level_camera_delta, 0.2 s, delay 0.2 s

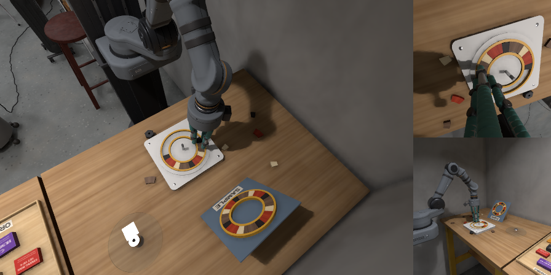R -8 641 319, -9 99 -5, -47 -9 -88, 26. Base. Camera 681, 2 89 46, 100 -2 0

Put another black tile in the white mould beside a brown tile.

R502501498503504494495 B500500500
